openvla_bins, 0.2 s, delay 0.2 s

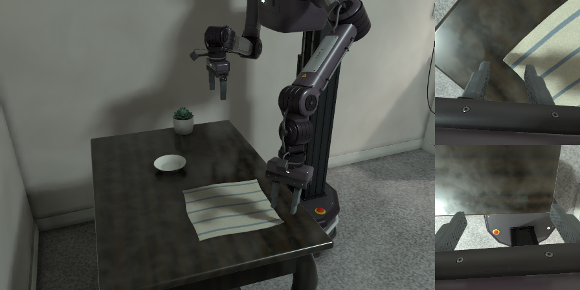R 0 -202 1506, 1 89 46, -35 -42 84, 110. L 176 161 1055, -9 94 33, -86 -24 46, 45. Camera 680, -1 -89 -45

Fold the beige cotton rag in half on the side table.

128 128 128 128 128 128 255 128 138 132 128 128 128 64
